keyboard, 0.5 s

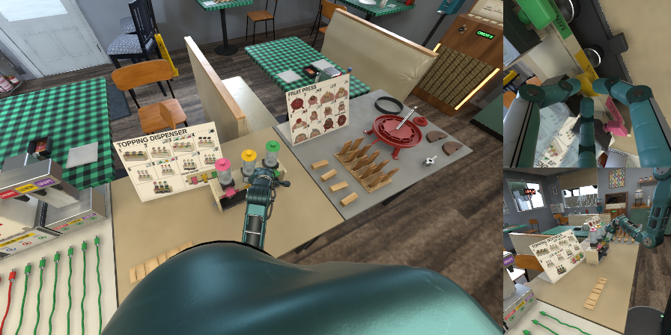R 14 689 408, -21 87 45, -59 25 -77, 18, tips 0 -18 152, 14 8 152, -15 9 152. Base. Head -25 55. Camera 848, 0 82 57, 100 0 0

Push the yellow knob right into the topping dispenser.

> f2 w1
